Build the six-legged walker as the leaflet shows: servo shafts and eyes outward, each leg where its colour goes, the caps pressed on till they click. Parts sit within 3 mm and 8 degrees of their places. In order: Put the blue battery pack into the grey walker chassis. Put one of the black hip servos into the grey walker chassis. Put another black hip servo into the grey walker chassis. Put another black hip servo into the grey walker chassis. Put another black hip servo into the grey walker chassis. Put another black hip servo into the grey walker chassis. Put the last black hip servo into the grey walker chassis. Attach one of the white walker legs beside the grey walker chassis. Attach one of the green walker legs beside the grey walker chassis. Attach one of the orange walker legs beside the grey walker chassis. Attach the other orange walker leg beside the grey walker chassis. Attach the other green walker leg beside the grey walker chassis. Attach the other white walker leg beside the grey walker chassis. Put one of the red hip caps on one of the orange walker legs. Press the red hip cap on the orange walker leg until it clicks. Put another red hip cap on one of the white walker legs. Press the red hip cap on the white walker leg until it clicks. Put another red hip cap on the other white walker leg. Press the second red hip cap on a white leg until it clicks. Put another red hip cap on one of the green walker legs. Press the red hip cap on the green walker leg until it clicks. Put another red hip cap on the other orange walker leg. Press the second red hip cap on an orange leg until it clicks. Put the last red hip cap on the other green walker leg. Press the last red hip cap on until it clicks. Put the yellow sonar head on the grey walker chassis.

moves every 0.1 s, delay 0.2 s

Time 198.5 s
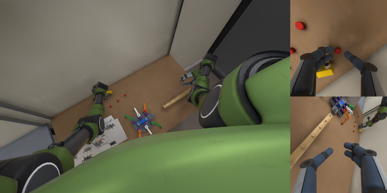C568 R576706371424559475436427524027t500478646i512521647m488522647e570641313 L404746353500600500405500532027t500523646i512479647m488478647e436644275

L499504498t500495500i500505500m500505500
L499502498t500495500i500505500m500505500
Lt500495500i500505500m500505500
L500500499t500495500i500505500m500505500
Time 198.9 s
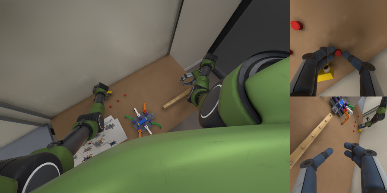C568 R576706371424559475436427524027t500478646i512521647m488522647e570641313 L404748353500600500405500532016t500517646i512484647m488484647e435643277

Lt500495500i500505500m500505500
Lt500499500i500501500m500501500
Lt500496498i500503498m500503498
L500498498t500493497i500505498m500505498
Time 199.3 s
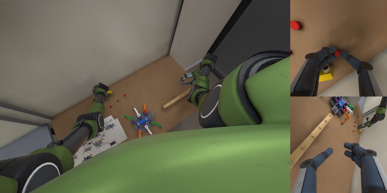C568 R576706371424559475436427524027t500478646i512521647m488522647e570641313 L404748353500600500405500532010t500514646i512487647m488487647e435643277

L499494499t500491496i500507497m500507497
L499487499
L500479498500501500500
L502473495497504500500
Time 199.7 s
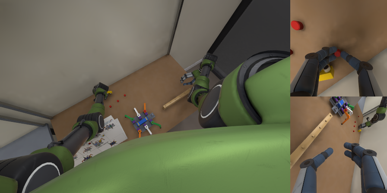C568 R576706371424559475436427524027t500478646i512521647m488522647e570641313 L404746353500600500405500532008t500513645i512488646m488487646e436644275

L508468492495508500500
L521466486493515499500
L537466479493521499500
L552469472494526498500
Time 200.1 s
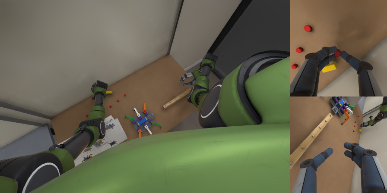C568 R576706371424559475436427524027t500478646i512521647m488522647e570641313 L407736351500600495408502539008t500512645i512488646m488487646e438648267

L563474467496528498500
L568479463499529498500
L571482462500530498500
L571484461501531498500
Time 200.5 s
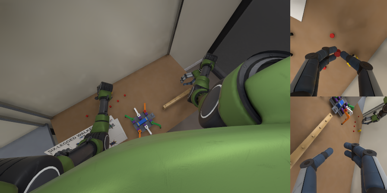C568 R576706371424559475436427524027t500478646i512521647m488522647e570641313 L430726340498600491428505569008t500512645i512488646m488487646e444653250

L571484461502532497500
L570485460502532497500
L570485460502532496500
L570487460503532496500
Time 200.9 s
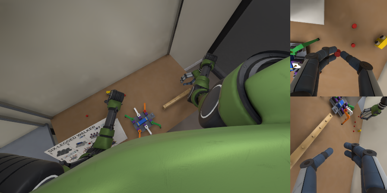C568 R576706371424559475436427524027t500478646i512521647m488522647e570641314 L455720327497600494459505591008t500512645i512488646m488487646e444655232

L570489461503533496500
L564494463503532496500
L555501468502530496500
L540511476502525497500
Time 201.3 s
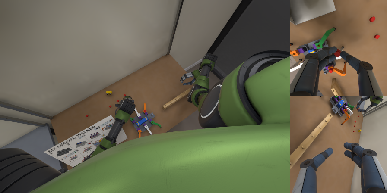C568 R576706371424559475436427524027t500478646i512521647m488522647e570641314 L476717316498600498492502600008t500512645i512488646m488487646e439654223

L525518484502519498500
L512521491501512499500
L505519496
L501515498
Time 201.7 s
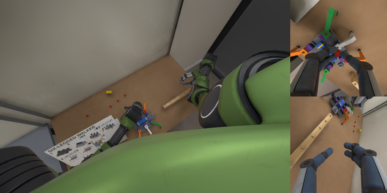C568 R576706371424559475436427524027t500478646i512521647m488522647e570641314 L487722310499600500518500598008t500512645i512488646m488487646e436653221

L500511499
L500506499
L500503499
hold
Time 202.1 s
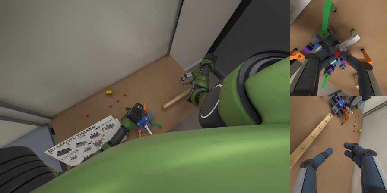C568 R576706371424559475436427524027t500478646i512521647m488522647e570641314 L487726310500600500519500598008t500512645i512488646m488487646e436654222

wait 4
L499502499
L498504499
L498505499
L499505499
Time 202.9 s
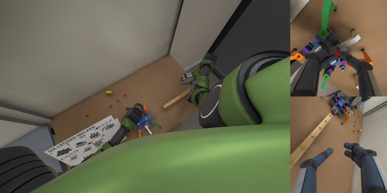C568 R576706371424559475436427524027t500478646i512521647m488522647e570641314 L487727310500600500519500598008t500512645i512488646m488487646e437654222

L500504499
L500504499
hold
hold
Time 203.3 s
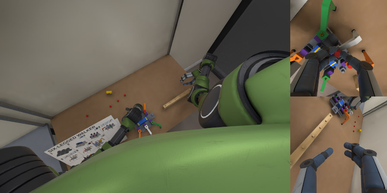C568 R576706371424559475436427524027t500478646i512521647m488522647e570641314 L487729310500600500519500598008t500512645i512488646m488487646e437654223

hold
L499500498499500500500t500495498i500505498m500505498
Lt500498499i500502499m500502499
Lt500501500i500499500m500499500
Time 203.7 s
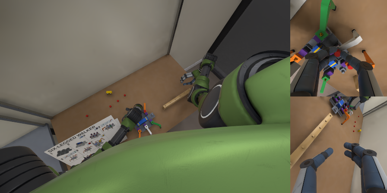C568 R576706371424559475436427524027t500478646i512521647m488522647e570641314 L487729310500600499519501598008t500513645i512488646m488488646e437654223

Lt500502500i500498500m500498500
Lt500503500i500496500m500496500
Lt500504500i500495500m500495500
Lt500504500i500495500
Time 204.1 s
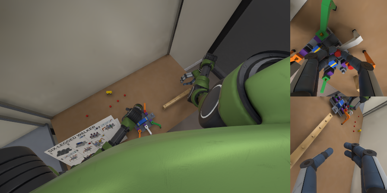C568 R576706371424559475436427524027t500478646i512521647m488522647e570641314 L487729310500600499519501598012t500515645i512486646m488486646e437654223

hold
L499499499t500502500
L500496499m500499500
L499493499
L499491496
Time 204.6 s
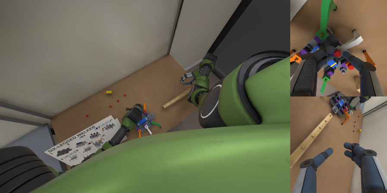C568 R576706371424559475436427524027t500478646i512521647m488522647e570641314 L487729310500600499519501598021t500519645i512481646m488481647e437654223

L498490494t500497500i500504500m500504500
L498491494t500496500m500505500
L498493496i500504500
L499496498t500496500i500505500m500505500
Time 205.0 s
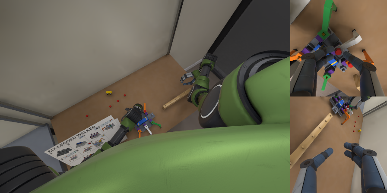C568 R576706371424559475436427524027t500478646i512521647m488522647e570641314 L486726309500600499519501598017t500518645i512483646m488484647e436653221

Lt500496500m500505500
Lt500496500i500505500m500505500
L500500499t500496500i500505500m500505500
L500501499t500496500i500505500m500505500
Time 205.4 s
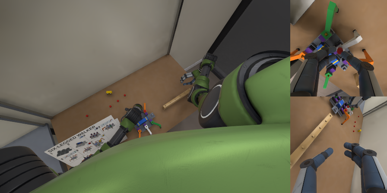C568 R576706371424559475436427524027t500478646i512521647m488522647e570641314 L486725309500600499519501598008t500514645i512487646m488488647e436653221

L500502499t500496500i500505500m500505500
L499503499t500496500i500505500m500504500
L499505499t500496500m500503500
L499507499t500498499i500502499m500503499
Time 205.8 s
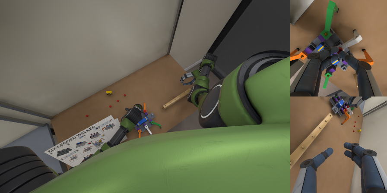C568 R576706371424559475436427524027t500478646i512521647m488522647e570641314 L487725309500600499519501598000t500508645i512494647m488494647e436653221

L499509498t500492496i500507497m500508497
L499511497t500485492i500512494m500514493
L499513497t500482490i500515492m500517491
Li500514493m500515492
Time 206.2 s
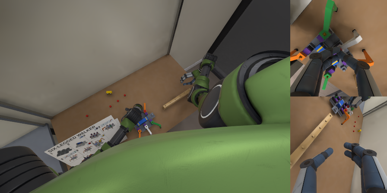C568 R576706371424559475436427524027t500478646i512521647m488522647e570641314 L487726309500600500519500598000t500505643i512496646m488496646e436653222

Li500513494
L498511499t500486493m500514494
hold
hold
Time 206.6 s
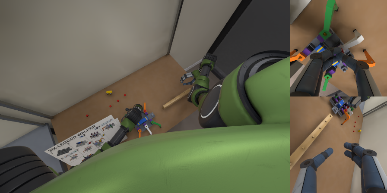C567 R576706372424559475436427524027t500478646i512521647m488522647e570641315 L487727310500600500519500598000t500502642i512498644m488498645e436654223

L498506499t500488494i500511495m500513495
L498502499t500490495i500510496m500511495
L499498499t500496498i500503498m500505498
L499495499t500509502i500492501m500492501
Lt500517503i500484502m500484502
Lt500516503i500485502m500484501
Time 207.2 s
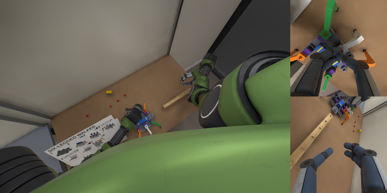C568 R576706371424559475436427524027t500478646i512521647m488522647e570641314 L487726309500600499519501598000t500504643i512496645m488497645e436653221

Lt500511502m500489501
L499500498
L500504501t500502500i500498500
L500507504
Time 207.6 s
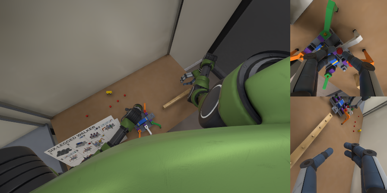C568 R576706371424559475436427524027t500478646i512521647m488522647e570641314 L486726309500600499519501598019t500519645i512482647m488482647e436653221

L500508504
L500507501
L500505499
hold
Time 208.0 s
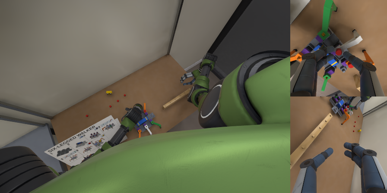C568 R576706371424559475436427524027t500478646i512521647m488522647e570641314 L487728310500600499519501598021t500520645i512481647m488481647e437654222

hold
Lt500496500i500505500m500504500
Lt500495500m500505500
Lt500495500i500505500m500505500
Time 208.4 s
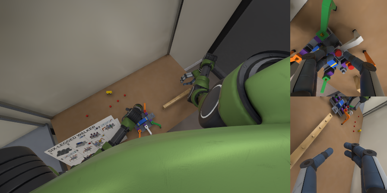C568 R576706371424559475436427524027t500478646i512521647m488522647e570641314 L487729310500600499519501598020t500519645i512482647m488482647e437654223

Lt500495500i500506500m500505500
Lt500495500i500505500m500505500
Lt500500499i500506500m500505500
Lt500497499i500502499m500502499
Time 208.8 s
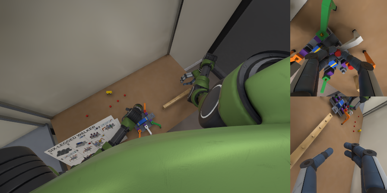C568 R576706371424559475436427524027t500478646i512521647m488522647e570641314 L487729310500600499519501598010t500514646i512487647m488487647e437654223

Lt500494497i500504497m500504497
Lt500489496i500505497m500505497
Lt500490496i500506497
Lt500492497
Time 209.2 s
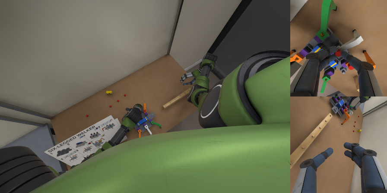C568 R576706371424559475436427524027t500478646i512521647m488522647e570641314 L487729310500600499519501598008t500514645i512488646m488488646e437654223

L499498499m500506498
L499497499
hold
hold
hold
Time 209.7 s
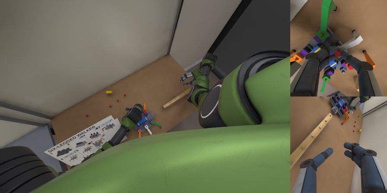C568 R576706371424559475436427524027t500478646i512521647m488522647e570641314 L487728310500600499519501598008t500513645i512488646m488488646e437654223

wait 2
L500500498
L500501498t500495498i500505498m500505498
Lt500498499i500502499m500502499
L499501499t500501500i500499500m500499500
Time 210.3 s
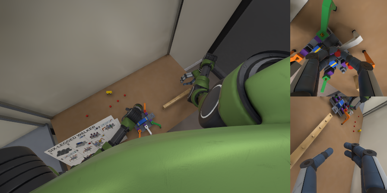C568 R576706371424559475436427524027t500478646i512521647m488522647e570641314 L487729310500600499519501598008t500513645i512488646m488488646e437654223

Lt500502500i500498500m500498500
Lt500503500i500497500m500496500
Lt500504500i500496500m500495500
Lt500504500i500495500m500495500
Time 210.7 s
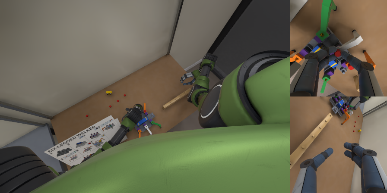C568 R576706371424559475436427524027t500478646i512521647m488522647e570641314 L487729310500600499519501598014t500516645i512485647m488485646e437654223

hold
hold
hold
hold
L500497499
